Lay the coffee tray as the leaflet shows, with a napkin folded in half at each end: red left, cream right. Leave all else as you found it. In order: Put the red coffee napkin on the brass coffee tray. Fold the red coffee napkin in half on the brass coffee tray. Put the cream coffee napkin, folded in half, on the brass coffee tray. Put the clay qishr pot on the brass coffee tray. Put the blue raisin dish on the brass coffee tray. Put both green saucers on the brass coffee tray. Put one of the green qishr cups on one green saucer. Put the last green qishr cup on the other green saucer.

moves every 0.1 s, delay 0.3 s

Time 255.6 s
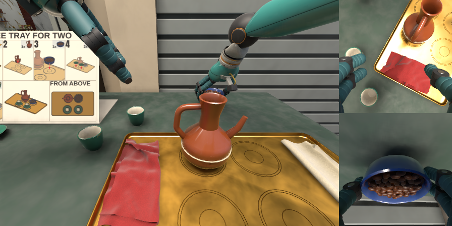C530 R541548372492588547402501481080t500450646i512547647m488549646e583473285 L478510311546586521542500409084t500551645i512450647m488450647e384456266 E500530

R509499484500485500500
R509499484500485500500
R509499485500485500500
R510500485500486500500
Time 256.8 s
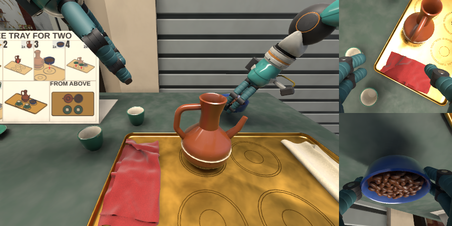C530 R552546351465588531435500424080t500450646i512547647m488549646e609472271 L478510311546586521542500409084t500551645i512450647m488450647e384456266 E500530

R509501484500485500500e509503492
R508501484500486501500e507502493
R508500484499486500500e507502493
R506499482500487500500e507500493
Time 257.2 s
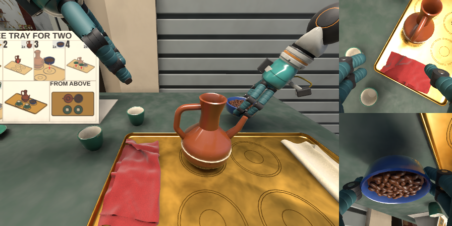C530 R556546343459588522454501411080t500450646i512547647m488549646e614472267 L478510311546586521542500409084t500551645i512450647m488450647e384456266 E500530

R503502478499488500500
R501499477500490500500
R498502474500491500500
R496503472500492500500
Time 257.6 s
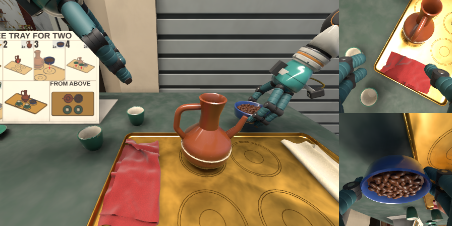C530 R559547335455588512474500404080t500450646i512547647m488549646e617473264 L478511311546586521542500409084t500551645i512450647m488450647e384456266 E500530

R494502473500493500500
R494502475500494500500
R494502477499495500500
R494503481e505496495
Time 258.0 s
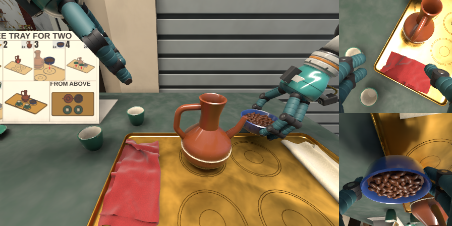C530 R559548324454588506488500401080t500450646i512547647m488549646e621472259 L478510311546586521542500409084t500551645i512450647m488450647e384456266 E500530

R493505484500499500500e503497497
R492506487e502500498
R493505491e500501499
R495507493499500501500e499503501
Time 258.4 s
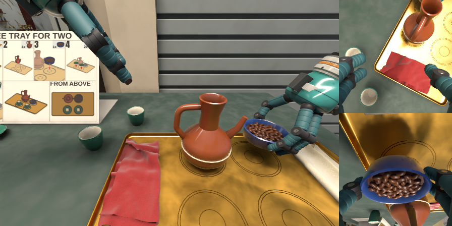C530 R556549314453588502495500400080t500450646i512547647m488549646e624471255 L478510311546586521542500409084t500551645i512450647m488450647e384456266 E500530

R496506497
R497506499
R499502500
R500501500
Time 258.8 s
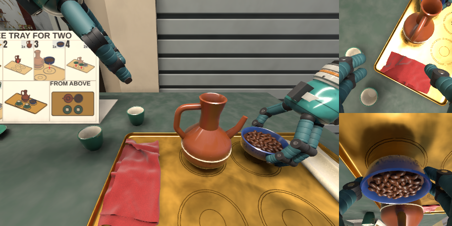C530 R553551309453588502495500400080t500450646i512547647m488549646e625471255 L478510311546586521542500409084t500551645i512450647m488450647e384456266 E500530

hold
hold
R500500500
R499502500
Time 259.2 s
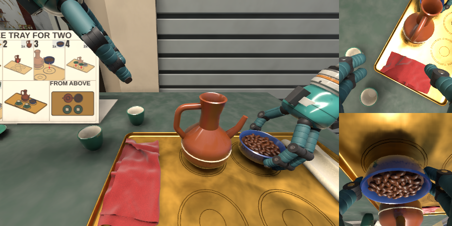C530 R552553309453588502495500400080t500450646i512547647m488549646e624472255 L478510311546586521542500409084t500551645i512450647m488450647e384456266 E500530

R498503500
R498504500
R499504500
R500504500
R500503501
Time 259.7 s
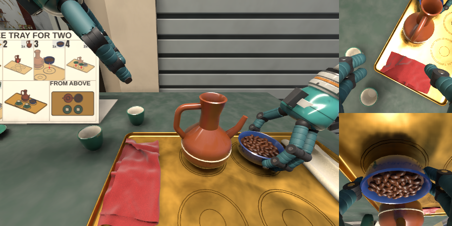C530 R552554309453588502495500400080t500450646i512547647m488549646e624473256 L478510311546586521542500409084t500551645i512450647m488450647e384456266 E500530

hold
hold
hold
hold
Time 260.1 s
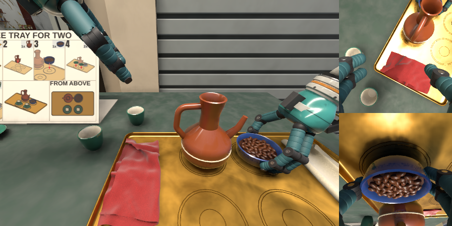C530 R551556309453588502495500400080t500451645i512547647m488549646e624474256 L478510311546586521542500409084t500551645i512450647m488450647e384456266 E500530

hold
R500502500t500509500i500493500m500492500
Rt500501500i500500501m500500501
Rt500498500i500501500m500501500
Rt500497500i500503500m500502500
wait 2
Rt500493500i500509500m500507500
Ri500508500
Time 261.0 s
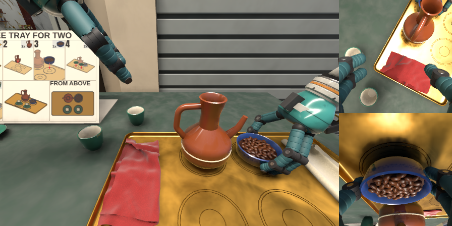C530 R551556309453588502495500400084t500449645i512549647m488551647e624474256 L478510311546586521542500409084t500551645i512450647m488450647e384456266 E500530

Ri500506500
Rm500502500
hold
hold
